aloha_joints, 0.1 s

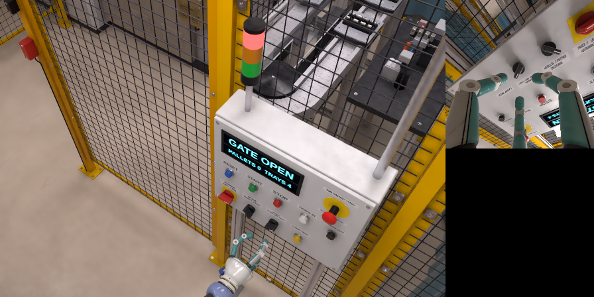R joints -60 6 21 17 -19 -1 33, 797 319 1102, 71 71 0, -30 30 91, 49, tips 0 -33 146, 28 16 146, -28 17 146. Torso joints 764. Camera 579 -243 2390, 10 59 -80, 99 -16 1
[-1.053, 0.099, 0.360, 0.304, -0.335, -0.015, 0.582, 0.35, 0.000, -0.033, 0.146, 0.028, 0.016, 0.146, -0.028, 0.017, 0.146, 0.764]

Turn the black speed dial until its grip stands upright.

[-1.066, 0.101, 0.367, 0.300, -0.331, -0.014, 0.584, 0.28, 0.000, -0.028, 0.146, 0.024, 0.014, 0.146, -0.024, 0.015, 0.146, 0.764]
